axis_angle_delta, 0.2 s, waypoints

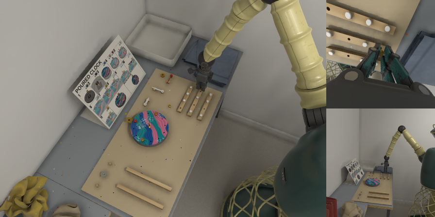R 518 -541 80, 0 0 -100, -32 -95 0, 12. Base. Camera 616 369 1336, 7 -51 -86, -99 -11 -1

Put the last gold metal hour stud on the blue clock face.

position: 1.0 1.8 2.2; rotation: 0.00 1.00 0.02 0.2; gripper: 0.0
base: 0.0 0.0 0.0
